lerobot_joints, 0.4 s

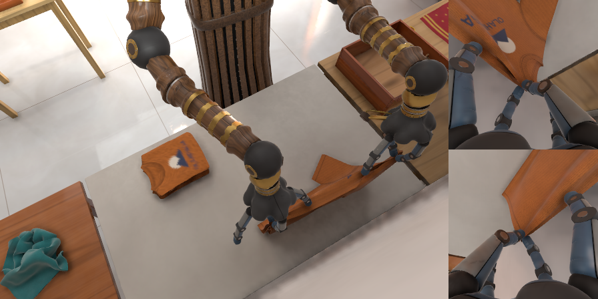R joints 36 39 -65 73 29 -75 19, 817 -227 1013, 30 3 -95, 95 10 30, 0, tips 0 -8 179, 115 0 177, 0 11 179, -116 0 177. L joints -2 20 -4 82 -2 -84 11, 773 204 1014, 30 3 -95, -95 -9 -30, 0, tips 0 8 179, 115 0 177, 0 -10 179, -115 0 177. Torso joints 670. Base. Camera 944 -361 1855, -42 9 -90, 35 93 -7
{"right_j1.pos": 35.9, "right_j2.pos": 38.8, "right_j3.pos": -65.0, "right_j4.pos": 73.0, "right_j5.pos": 28.9, "right_j6.pos": -74.7, "right_j7.pos": 19.0, "right_grip.pos": 0, "right_thumb_x.pos": 0.0, "right_thumb_y.pos": -7.7, "right_thumb_z.pos": 179.2, "right_index_x.pos": 115.3, "right_index_y.pos": 0.0, "right_index_z.pos": 176.8, "right_middle_x.pos": -0.4, "right_middle_y.pos": 10.9, "right_middle_z.pos": 178.8, "right_ring_x.pos": -115.7, "right_ring_y.pos": 0.0, "right_ring_z.pos": 176.8, "left_j1.pos": -1.6, "left_j2.pos": 20.0, "left_j3.pos": -3.6, "left_j4.pos": 82.0, "left_j5.pos": -2.0, "left_j6.pos": -84.5, "left_j7.pos": 10.7, "left_grip.pos": 0, "left_thumb_x.pos": 0.0, "left_thumb_y.pos": 8.5, "left_thumb_z.pos": 179.0, "left_index_x.pos": 115.3, "left_index_y.pos": 0.0, "left_index_z.pos": 176.7, "left_middle_x.pos": 0.2, "left_middle_y.pos": -10.4, "left_middle_z.pos": 179.3, "left_ring_x.pos": -115.1, "left_ring_y.pos": 0.0, "left_ring_z.pos": 177.1, "t1.pos": 670.2, "forward.pos": 0.0, "left.pos": 0.0, "turn_left.pos": 0.0}

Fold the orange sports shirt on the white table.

{"right_j1.pos": 35.9, "right_j2.pos": 40.6, "right_j3.pos": -64.9, "right_j4.pos": 75.4, "right_j5.pos": 29.4, "right_j6.pos": -74.2, "right_j7.pos": 19.4, "right_grip.pos": 0, "right_thumb_x.pos": 0.0, "right_thumb_y.pos": 16.0, "right_thumb_z.pos": 162.7, "right_index_x.pos": 115.9, "right_index_y.pos": 0.0, "right_index_z.pos": 177.0, "right_middle_x.pos": -0.3, "right_middle_y.pos": -22.8, "right_middle_z.pos": 154.3, "right_ring_x.pos": -115.8, "right_ring_y.pos": 0.0, "right_ring_z.pos": 176.8, "left_j1.pos": -1.4, "left_j2.pos": 20.5, "left_j3.pos": -3.5, "left_j4.pos": 85.6, "left_j5.pos": -2.9, "left_j6.pos": -85.0, "left_j7.pos": 11.3, "left_grip.pos": 0, "left_thumb_x.pos": 0.0, "left_thumb_y.pos": -16.0, "left_thumb_z.pos": 162.3, "left_index_x.pos": 115.3, "left_index_y.pos": 0.0, "left_index_z.pos": 176.6, "left_middle_x.pos": 0.1, "left_middle_y.pos": 23.6, "left_middle_z.pos": 153.4, "left_ring_x.pos": -115.2, "left_ring_y.pos": 0.0, "left_ring_z.pos": 177.5, "t1.pos": 670.2, "forward.pos": 0.0, "left.pos": 0.0, "turn_left.pos": 0.0}
